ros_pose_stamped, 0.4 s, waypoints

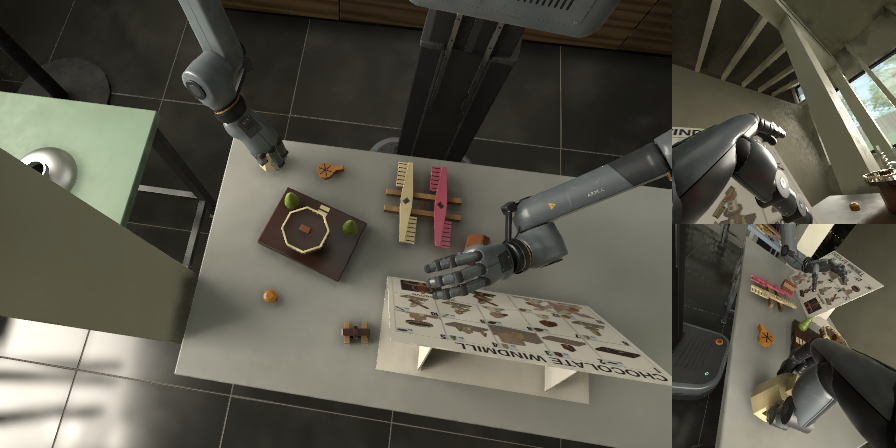R 246 -372 54, 0 -1 -100, 44 90 -1, 40, tips 16 15 123, 26 71 125, 6 71 125, -13 41 60. L 435 29 152, 38 -86 -34, -43 17 -89, 96, tips 17 13 122, 29 -106 123, 6 -107 125, -18 -107 121. Base. Camera 647 -84 957, -29 -10 -95, -27 96 -2
right_pose: {position: {x: 0.2462, y: -0.3717, z: 0.0543}, orientation: {x: 0.228, y: 0.974, z: -0.003, w: 0.000}}
right_gripper: {position: 0.0399}
right_thumb: {thumb_x: 0.0163, thumb_y: 0.0148, thumb_z: 0.1235}
right_index: {index_x: 0.0257, index_y: 0.0714, index_z: 0.1249}
right_middle: {middle_x: 0.0056, middle_y: 0.0712, middle_z: 0.1245}
right_ring: {ring_x: -0.0133, ring_y: 0.0405, ring_z: 0.0595}
left_pose: {position: {x: 0.4351, y: 0.0286, z: 0.1517}, orientation: {x: -0.300, y: 0.763, z: -0.572, w: 0.025}}
left_gripper: {position: 0.0960}
left_thumb: {thumb_x: 0.0169, thumb_y: 0.0127, thumb_z: 0.1219}
left_index: {index_x: 0.0291, index_y: -0.1060, index_z: 0.1235}
left_middle: {middle_x: 0.0056, middle_y: -0.1070, middle_z: 0.1246}
left_ring: {ring_x: -0.0180, ring_y: -0.1070, ring_z: 0.1210}
base: {forward: 0.0000, left: 0.0000, turn_left: 0.000}

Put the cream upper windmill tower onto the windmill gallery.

right_pose: {position: {x: 0.2746, y: -0.3514, z: 0.1050}, orientation: {x: 0.343, y: 0.938, z: -0.022, w: -0.040}}
right_gripper: {position: 0.0255}
right_thumb: {thumb_x: 0.0181, thumb_y: 0.0357, thumb_z: 0.1200}
right_index: {index_x: 0.0248, index_y: 0.0609, index_z: 0.1227}
right_middle: {middle_x: 0.0056, middle_y: 0.0605, middle_z: 0.1213}
right_ring: {ring_x: -0.0132, ring_y: 0.0410, ring_z: 0.0584}
left_pose: {position: {x: 0.4352, y: 0.0293, z: 0.1516}, orientation: {x: -0.301, y: 0.762, z: -0.573, w: 0.024}}
left_middle: {middle_x: 0.0056, middle_y: -0.1069, middle_z: 0.1246}
base: {forward: 0.0008, left: -0.0001, turn_left: 0.000}
